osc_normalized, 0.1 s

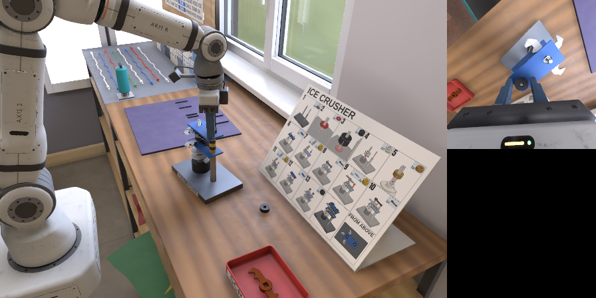R 514 63 196, 1 0 -100, 40 92 1, 35. Camera 266 -694 643, 29 79 -54, 94 -35 0

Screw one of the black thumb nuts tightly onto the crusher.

[0.000, 0.000, 0.000, -0.001, -0.005, 0.065, 0.36]
